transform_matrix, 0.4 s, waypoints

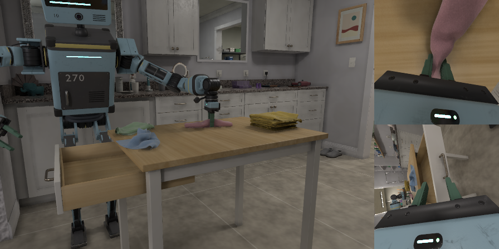R 524 -307 791, 58 67 -47, 0 -57 -82, 44. L 526 561 774, 0 0 -100, -96 28 0, 19. Base. Camera 1630 -150 1017, -87 45 -18, 46 89 -1
right matrix: 0.817 0.003 0.576 0.524 -0.471 -0.573 0.671 -0.307 0.332 -0.820 -0.467 0.791; gripper: 0.044
left matrix: -0.276 -0.961 -0.005 0.526 -0.961 0.276 -0.001 0.561 0.002 0.004 -1.000 0.774; gripper: 0.019
base: 0.000 0.000 0.000

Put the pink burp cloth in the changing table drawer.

left matrix: -0.276 -0.961 -0.005 0.526 -0.961 0.276 -0.001 0.560 0.003 0.004 -1.000 0.776; gripper: 0.016
